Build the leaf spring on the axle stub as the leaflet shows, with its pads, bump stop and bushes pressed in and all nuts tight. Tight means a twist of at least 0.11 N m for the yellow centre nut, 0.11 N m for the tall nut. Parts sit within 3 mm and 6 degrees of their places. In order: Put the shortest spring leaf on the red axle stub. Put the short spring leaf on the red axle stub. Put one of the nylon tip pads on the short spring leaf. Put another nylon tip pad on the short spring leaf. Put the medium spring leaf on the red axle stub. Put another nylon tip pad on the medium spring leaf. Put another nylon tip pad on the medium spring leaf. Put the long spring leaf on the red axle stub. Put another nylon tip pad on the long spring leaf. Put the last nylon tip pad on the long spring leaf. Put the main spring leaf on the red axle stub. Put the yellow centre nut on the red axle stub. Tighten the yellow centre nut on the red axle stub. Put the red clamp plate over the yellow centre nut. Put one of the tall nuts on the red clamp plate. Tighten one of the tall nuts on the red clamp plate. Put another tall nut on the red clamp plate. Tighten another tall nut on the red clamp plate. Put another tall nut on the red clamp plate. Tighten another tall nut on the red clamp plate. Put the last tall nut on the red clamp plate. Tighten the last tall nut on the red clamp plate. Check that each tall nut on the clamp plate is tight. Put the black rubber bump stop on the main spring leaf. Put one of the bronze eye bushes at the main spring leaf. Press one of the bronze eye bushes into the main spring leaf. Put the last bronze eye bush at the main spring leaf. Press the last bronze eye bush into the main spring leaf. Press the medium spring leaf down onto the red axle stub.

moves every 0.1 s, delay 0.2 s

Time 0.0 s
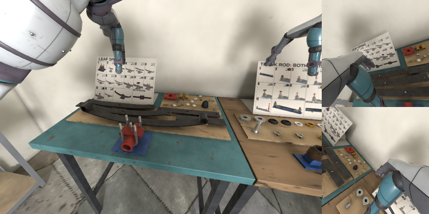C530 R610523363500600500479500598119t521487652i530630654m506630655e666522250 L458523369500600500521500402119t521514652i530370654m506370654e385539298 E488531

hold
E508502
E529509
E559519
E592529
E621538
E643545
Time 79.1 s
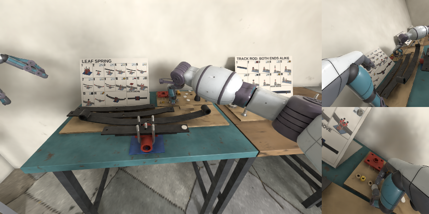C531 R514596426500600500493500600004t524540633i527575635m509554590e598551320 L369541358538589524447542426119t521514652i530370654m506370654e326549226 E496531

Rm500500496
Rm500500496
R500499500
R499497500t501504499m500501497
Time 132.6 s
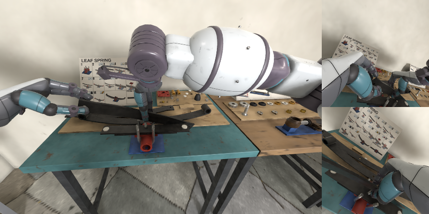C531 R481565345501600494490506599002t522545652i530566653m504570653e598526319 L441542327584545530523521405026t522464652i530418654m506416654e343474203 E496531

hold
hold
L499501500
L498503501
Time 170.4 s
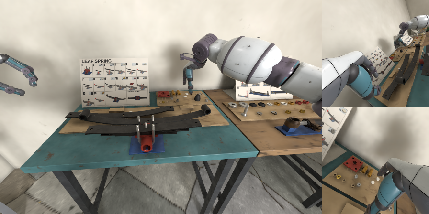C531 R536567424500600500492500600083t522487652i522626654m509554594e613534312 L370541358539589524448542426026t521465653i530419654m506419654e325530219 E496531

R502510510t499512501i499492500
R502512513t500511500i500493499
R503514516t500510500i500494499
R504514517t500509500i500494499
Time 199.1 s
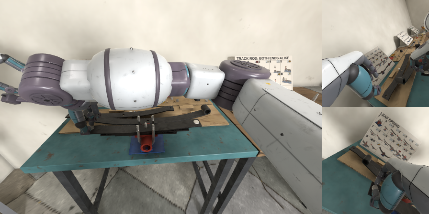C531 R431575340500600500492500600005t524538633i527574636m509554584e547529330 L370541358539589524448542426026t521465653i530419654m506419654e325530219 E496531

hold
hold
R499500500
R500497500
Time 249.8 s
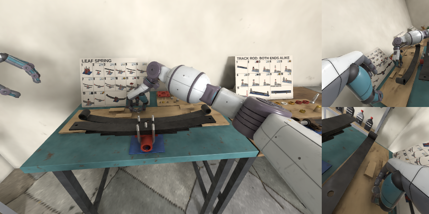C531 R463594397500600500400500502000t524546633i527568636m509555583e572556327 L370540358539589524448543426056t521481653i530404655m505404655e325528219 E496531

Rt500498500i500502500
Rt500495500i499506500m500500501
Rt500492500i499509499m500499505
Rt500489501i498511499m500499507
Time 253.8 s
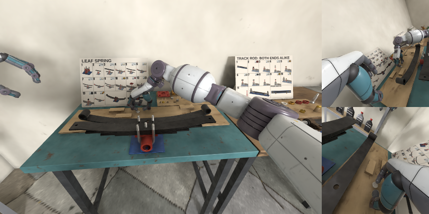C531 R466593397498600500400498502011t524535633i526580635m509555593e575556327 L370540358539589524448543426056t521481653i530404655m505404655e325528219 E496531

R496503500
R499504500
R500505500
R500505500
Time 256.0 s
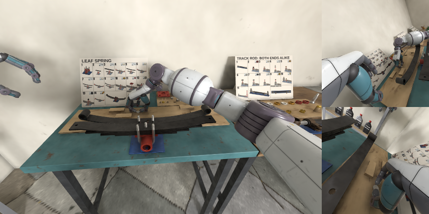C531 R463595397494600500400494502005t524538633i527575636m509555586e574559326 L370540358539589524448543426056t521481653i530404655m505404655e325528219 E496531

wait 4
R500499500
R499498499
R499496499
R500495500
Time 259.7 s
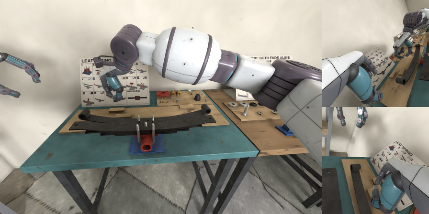C531 R444559368495600504430494571005t524538633i527575636m509555583e577528327 L370540358539589524448543426056t521481653i530404655m505404655e325528219 E496531

R479501479500515499500e471486503
R480501480501515500500
R481501479501515500500
R482499478500515499500
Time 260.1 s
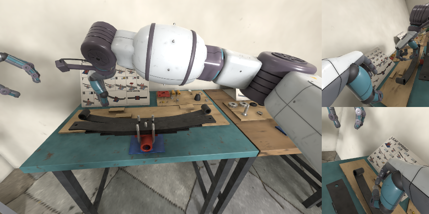C531 R436559359496600505448494585005t524538633i527575636m509555583e567523328 L370540358539589524448543426056t521481653i530404655m505404655e325528219 E496531

R482500478500515499500e466485499
R483502478500515499500 Le500501500
R484502479500515499500e465490498
R485505481500515499500
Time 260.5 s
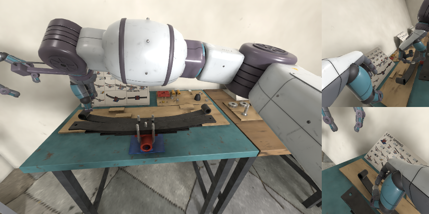C531 R428560351498600506468494595005t524538633i527575636m509555583e554519329 L370540358539589524448543426056t521481653i530404655m505404655e325528219 E496531

R485502484500512500500
R488511486500509500500
R491515492
R493518496500501499500
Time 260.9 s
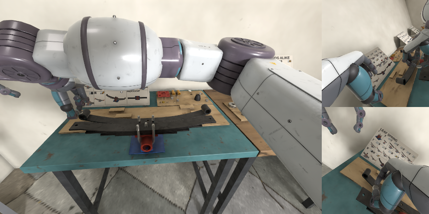C531 R422561342499600506488494599005t524538633i527575636m509555583e541517328 L370540358539589524448543426056t521481653i530404655m505404655e325528219 E496531

R496516499
R497511499e497502500
R499506499
hold
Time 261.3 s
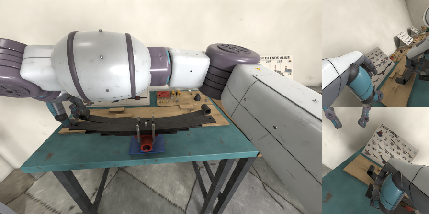C531 R419568340500600506492494599005t524538633i527575636m509555583e535520328 L370540358539589524448543426056t521481653i530404655m505404655e325528219 E496531

hold
hold
R499501500
R499502499
R500502498
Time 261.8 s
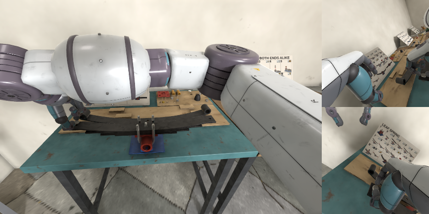C531 R418569340500600506492494599005t524538633i527575636m509555583e535520328 L370540358539589524448543426056t521481653i530404655m505404655e325528219 E496531

hold
R501501499
hold
hold
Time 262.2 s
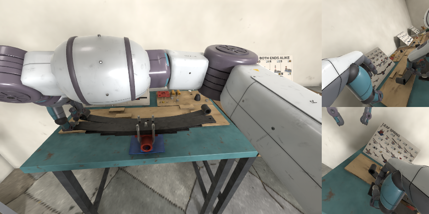C531 R418570339500600506492494599005t524538633i527575636m509555583e535520328 L370540358539589524448543426056t521481653i530404655m506404655e325528219 E496531

hold
R499501500
hold
R500502500
R500502501
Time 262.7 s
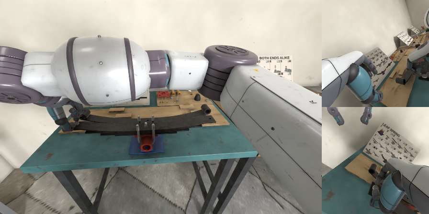C531 R418570339500600506492494599005t524538633i527575636m509555583e535520328 L370540358539589524448543426056t521481653i530404655m506404655e325528219 E496531

R500503501
R500503500
R500502500
hold
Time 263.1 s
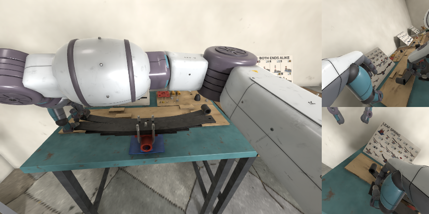C531 R418571339500600506492494599005t524538633i527575636m509555583e535521328 L370540358539589524448543426056t521481653i530404655m505404655e325528219 E496531

hold
R500502500
hold
R500503500
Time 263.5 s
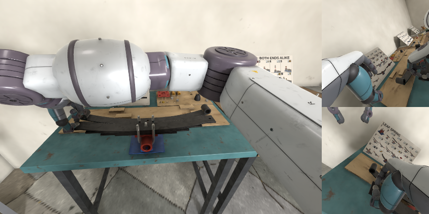C531 R418571339500600506492494599005t524539633i527575636m509555583e535521328 L370540358539589524448543426056t521481653i530404655m506404655e325528219 E496531

R500503500
R500504501
hold
hold
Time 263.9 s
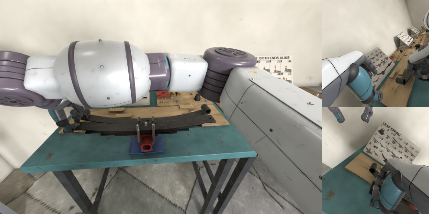C531 R418572339500600506492494599005t524539633i527575636m509555583e535521328 L370540358539589524448543426056t521481653i530404655m506404655e325528219 E496531

hold
R500501501
R500500501
R500499501
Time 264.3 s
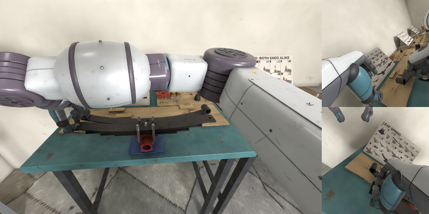C531 R418572340500600506492494599005t524538633i527575635m509555583e535522328 L370540358539589524448543426056t521481653i530404655m505404655e325528219 E496531

R500499501
R500499501
hold
R500499500
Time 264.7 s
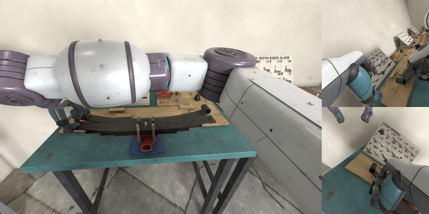C531 R418572340500600506492494599005t524538633i527575636m509555583e535521328 L370540358539589524448543426056t521481653i530404655m505404655e325528219 E496531

R501498500
hold
Rt501503499i501496498
R500499499
hold
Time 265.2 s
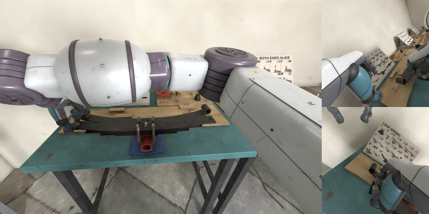C531 R418571340500600506492494599005t524539633i527574636m509555583e535521328 L370540358539589524448543426056t521481653i530404655m505404655e325528219 E496531

hold
hold
R500500499
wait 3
Rt500502500i500498499
Rt500501500i500499500
Rt500499500i500501500
hold
Rt500498500i500502500
Rt500496500i499505500m500500503
Rt500496500i499506500m500499506
Rt500498500m500500507
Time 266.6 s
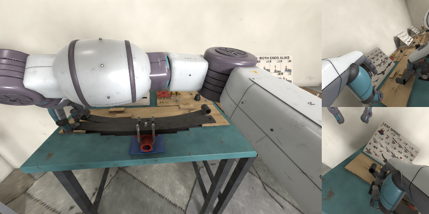C531 R418571339500600506492494599007t524538634i527575636m509555583e535521328 L370540358539589524448543426056t521481653i530404655m506404655e325528219 E496531

Rm500500506
hold
hold
Rm500500501
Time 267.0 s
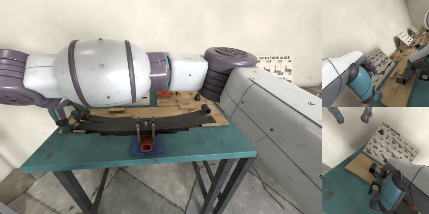C531 R418571339500600506492494599012t524535634i526581636m509554591e535521328 L370540358539589524448543426056t521481653i530404655m506404655e325528219 E496531

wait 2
R500496501t500502500i500499500
R500491501
R500486500
R500483499e500488498
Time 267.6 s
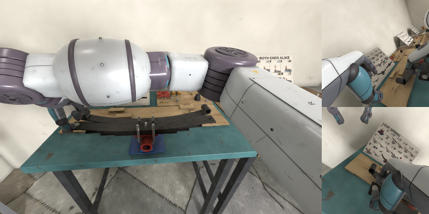C531 R418570340500600506492494599011t524535633i526581636m509554593e535521328 L370540358539589524448543426056t521481653i530404655m506404655e325528219 E496531

R503480502
R508479506500499500500
R520483513500497500500
R531489520500495500500
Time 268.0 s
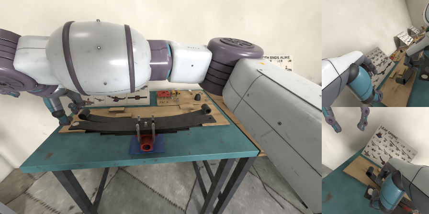C531 R419562340500600506492494599010t524536633i526581636m509554593e536516327 L370539358539589524448543426056t521481653i530404655m505404655e326528219 E496531

R539491526500494500500e547500502
R541492528499494500500
R542491528499493500500e551502498
R542492527500493500500
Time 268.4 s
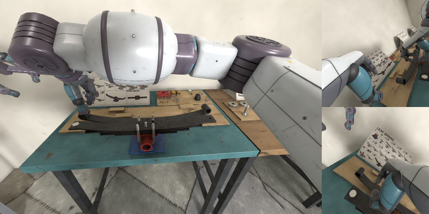C531 R432557349499600507485493599010t524536633i526580636m509554593e549515328 L370539358539589524448543426056t521481653i530404655m505404655e325528218 E496531

R542493528500493500500
R542495529500494501500e546508493
R542495529500494501500
R541495528500493500500e541505490
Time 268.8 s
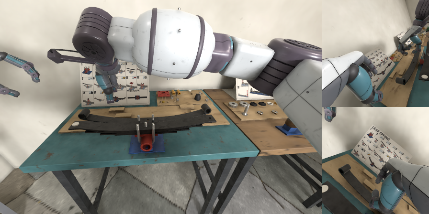C531 R450554360499600506475494597010t524537633i526580636m509554593e570517327 L370539358539589524448543426056t521481653i530404655m506404655e325528219 E496531

R541499528500493500500
R541502528500493500500
R543503528500493500500e537510487
R544504529500493500500
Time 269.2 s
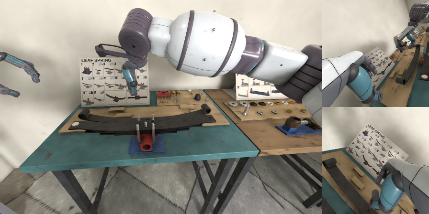C531 R468552372498600506465494593010t524537633i526580636m509554593e588520322 L370539358539589524448543426056t521481653i530404655m505404655e325528219 E496531

R542504528500492501500
R540508527499492500500
R541509528500493500500e527511487
R543509529500493500500
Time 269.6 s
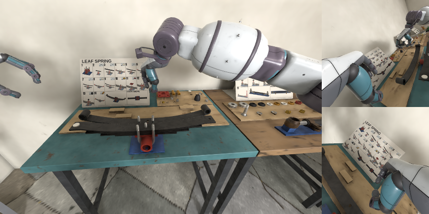C531 R485555384497600506455494589010t524537633i526580636m509554593e603527317 L370540358539589524448543426056t521481653i530404655m505404655e325528219 E496531

R543507529500493500500
R542505528500492501500e519509489
R540506527500492501500
R541506527500493500500
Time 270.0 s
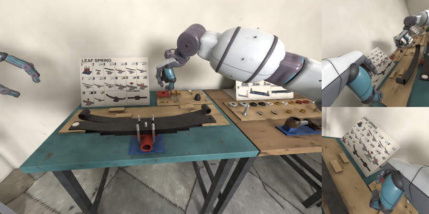C531 R503558396497600505445494583010t524537633i526580636m509554593e613531312 L370539358539589524448543426056t521481653i530404655m506404655e325528219 E496531

R541505527500493500500
R543504528500493500500e508506494
R541504527500493500500
R538504525501493500500
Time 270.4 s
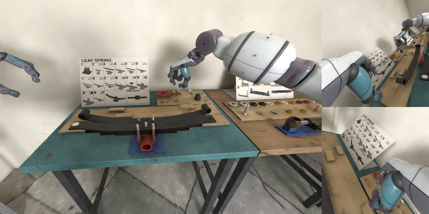C531 R521560407496600504436494577010t524537633i526580636m509554593e618535309 L370539358539589524448543426056t521481653i530404655m505404655e325528219 E496531

R534506521501494500500
R531505518500495500500
R527502517500496499500e498499502
R523502516500496499500
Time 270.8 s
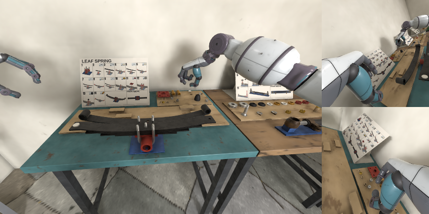C531 R536563417495600504429493570010t524537633i526580636m509554593e620539308 L370540358539589524448543426056t521481653i530404655m505404655e325528219 E496531

R520502514500497500500
R518502512500497500500
R512503508
R504501503
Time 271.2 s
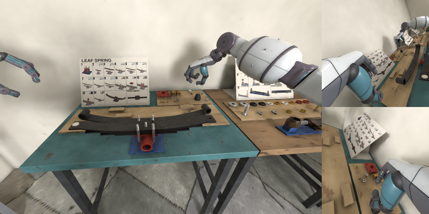C531 R546563423495600504425494566010t524537633i526580636m509554593e618538309 L370539358539589524448543426056t521481653i530404655m505404655e325528219 E496531

hold
hold
hold
hold
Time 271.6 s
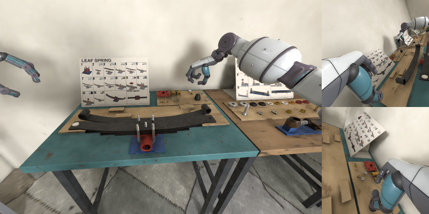C531 R548563425495600504424494565010t524537633i526580636m509554593e617539309 L370539358539589524448543426056t521481653i530404655m505404655e325528219 E496531

L500500498 B501500500
L500500496 B504500500
L500500494 B506500500
L500501492 B509500500
L501501489 B511500500
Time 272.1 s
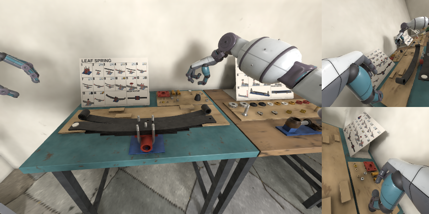C531 R548563425495600504424494565010t524537633i526580636m509554593e617539309 L370539357538589524448543426056t521481653i530404655m506404655e325529218 E496531

L501501487 B513500500
L501500486 B514500500
L501500485 B515500500
L501500485 B515500500
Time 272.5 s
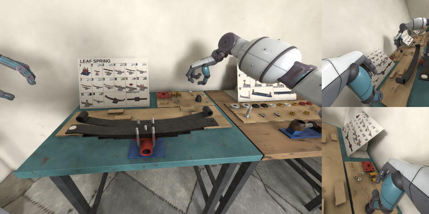C531 R548563425495600504424494565010t524537633i526580636m509554593e617539309 L370540352538589524448543426056t521481653i530404655m506404655e325531213 E496531

L501500484 B516500500
L501500484 B515500500
L501500485 B515500501
L501500487 B513500500
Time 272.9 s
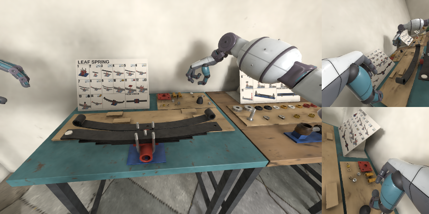C531 R548563425495600504424494565010t524537633i526580636m509554593e617539309 L371539345538589525448543426056t521481653i530404655m506404655e324534207 E496531

L501499488 B512500500
L501500490 B510500500
L500500492 B508500500
L500500495 B505500500
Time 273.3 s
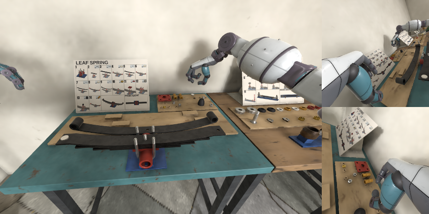C531 R548563425495600504424494565010t524537633i526580636m509554593e617539309 L371539340538589524448543426056t521481653i530404655m506404655e324537203 E496531

L501500497
hold
hold
hold
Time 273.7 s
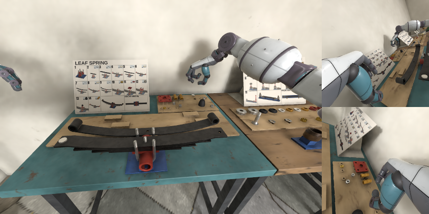C531 R548563425495600504424494565010t524537633i526580636m509554593e617538309 L372540338538589524448543426056t521481653i530404655m505404655e324539202 E496531

hold
R501504505
R502507510
R503511515
